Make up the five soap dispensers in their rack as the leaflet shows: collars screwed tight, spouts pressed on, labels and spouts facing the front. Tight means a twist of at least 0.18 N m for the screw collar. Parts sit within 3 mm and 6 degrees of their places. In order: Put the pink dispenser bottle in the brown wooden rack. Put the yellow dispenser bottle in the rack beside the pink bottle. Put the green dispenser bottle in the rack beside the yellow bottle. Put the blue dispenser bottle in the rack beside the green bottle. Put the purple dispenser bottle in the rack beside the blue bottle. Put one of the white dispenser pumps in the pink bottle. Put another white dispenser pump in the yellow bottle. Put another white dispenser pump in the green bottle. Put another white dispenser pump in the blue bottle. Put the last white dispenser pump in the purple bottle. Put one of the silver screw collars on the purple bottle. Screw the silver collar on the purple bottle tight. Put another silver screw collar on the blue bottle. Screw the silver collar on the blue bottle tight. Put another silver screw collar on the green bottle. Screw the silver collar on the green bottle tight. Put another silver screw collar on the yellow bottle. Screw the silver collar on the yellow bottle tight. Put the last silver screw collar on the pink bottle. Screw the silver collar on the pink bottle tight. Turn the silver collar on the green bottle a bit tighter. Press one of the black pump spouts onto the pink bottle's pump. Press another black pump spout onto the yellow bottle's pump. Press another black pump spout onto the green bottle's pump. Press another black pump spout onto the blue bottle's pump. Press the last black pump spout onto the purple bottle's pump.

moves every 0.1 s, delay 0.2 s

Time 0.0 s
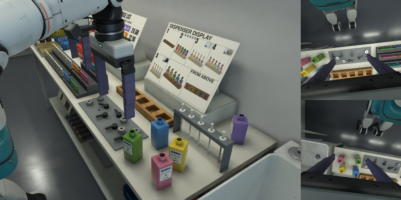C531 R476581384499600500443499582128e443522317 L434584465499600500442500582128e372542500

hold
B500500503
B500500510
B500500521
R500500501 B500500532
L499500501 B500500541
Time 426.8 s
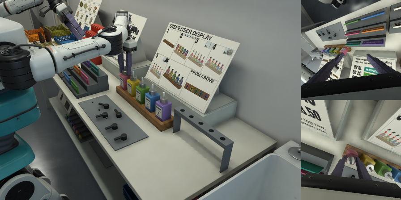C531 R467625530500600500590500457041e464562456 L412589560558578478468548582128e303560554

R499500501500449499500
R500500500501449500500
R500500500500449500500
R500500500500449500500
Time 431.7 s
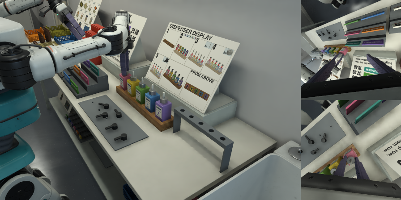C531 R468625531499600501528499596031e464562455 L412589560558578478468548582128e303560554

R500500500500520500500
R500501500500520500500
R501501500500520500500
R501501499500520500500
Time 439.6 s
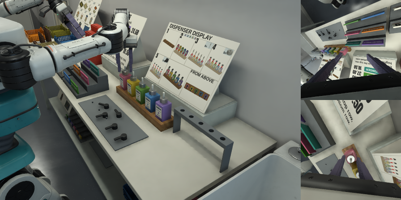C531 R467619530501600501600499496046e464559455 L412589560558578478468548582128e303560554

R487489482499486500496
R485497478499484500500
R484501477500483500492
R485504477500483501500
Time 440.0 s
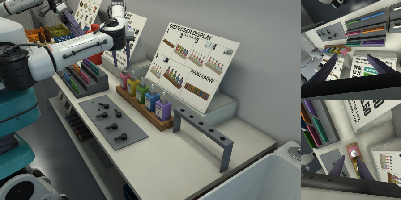C531 R463613524501600501599499513049e469556450 L412589560558578477468548582128e303560554

R486507477499483501500
R487510478499483500500
R488513478499483500500
R490515479499483501500
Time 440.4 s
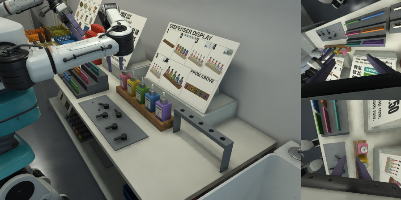C531 R456616514501600502592498539041e476558442 L412589560558578477468548582128e303560554

R491517480499484501503
R491519480499484500500
R491520480499483500500
R491520480500483501500
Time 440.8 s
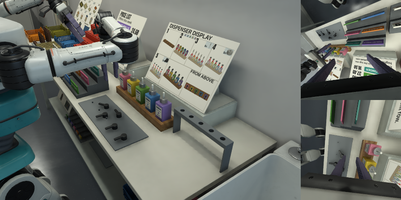C531 R452623505501600501579499561041e479562435 L412589560558578477468548582128e303560554

R492520480500483501496
R493521481499484500500
R493523484499484500500
R495526490500485500500
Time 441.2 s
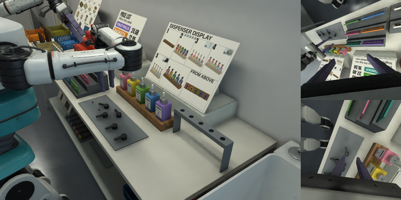C531 R449632496500600501560499580041e482567429 L412589560558578477468548582128e303560554

R498527494500488500500
R499522497500492501500
R499514499500495501500
R500506500
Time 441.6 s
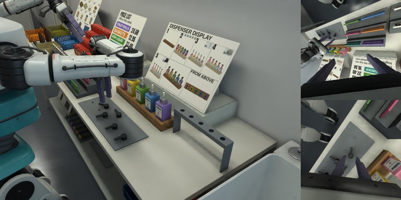C531 R447643493500600501544499590040e483572427 L412589560558578478468548582128e303560554

hold
R500500500
hold
R500501500500500499503
R500502500
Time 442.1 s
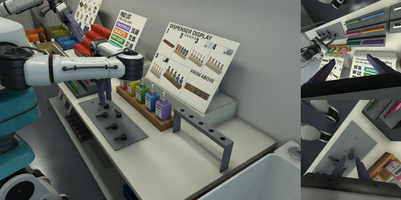C531 R447645493499600501543500590040e482573427 L412589560558578478468548582128e303560554

R500504500
R500506500
R499506500500499500495
R499506500500499500494
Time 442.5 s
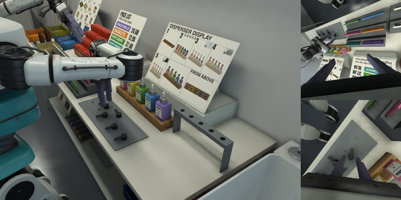C531 R447647493500600501543499591043e482574427 L412589560558578478468548582128e303560554

R500506500
R500506501500500500504
R500505501
R500505500
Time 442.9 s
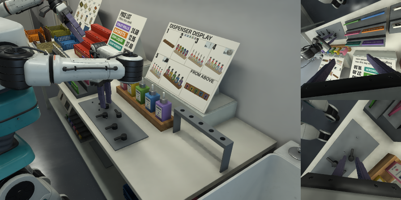C531 R447650493500600501542499591037e482575427 L412589560558578478468548582128e303560554

R500506500500499500500
R500506500
R500505500
R500504500
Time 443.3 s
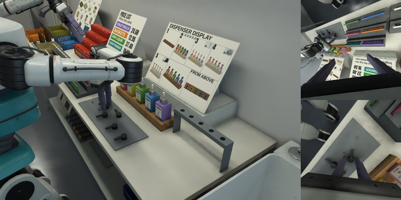C531 R447652493500600500541499591037e482576427 L412589560558578478468548582128e303560554

R500503500
hold
hold
R500500500
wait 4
